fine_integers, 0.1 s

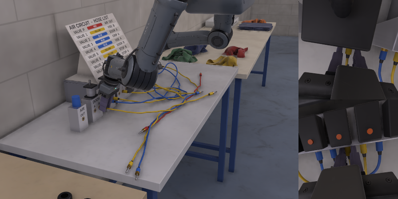R 489 -338 60, 34 1 -94, 0 -100 -1, 13. L 484 8 58, 34 0 -94, 0 -100 0, 26. Base. Camera -253 1106 625, 40 -83 -38, -91 -42 -3
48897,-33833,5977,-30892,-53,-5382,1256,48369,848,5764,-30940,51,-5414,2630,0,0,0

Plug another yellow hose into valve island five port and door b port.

48795,-33860,5974,-30945,11,-5503,0,48757,823,5920,-30934,49,-5460,2630,25,-1,4
